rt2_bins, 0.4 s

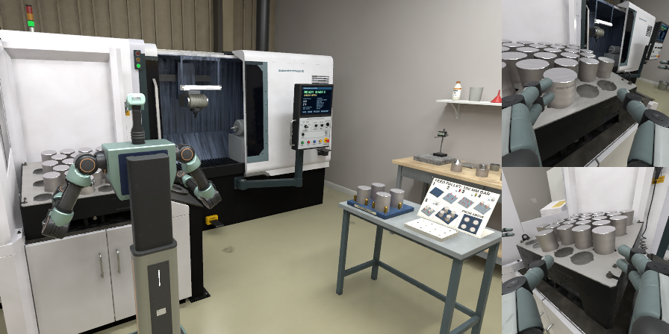R 572 -209 315, 82 57 0, 57 -82 1, 95, tips 0 -57 145, 12 55 147, -12 55 147. L 576 210 314, 82 -57 0, -57 -82 0, 95, tips 0 57 145, 12 -56 146, -12 -55 146. Base. Camera -1609 405 926, 82 -52 -25, -53 -85 2

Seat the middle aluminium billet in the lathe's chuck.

0 128 128 128 128 128 128 63 128 128 128 128 128 128 128 128 128 168 130 105 124 109 154 37 128 133 128 128 123 128 128 122 128 128 128 128
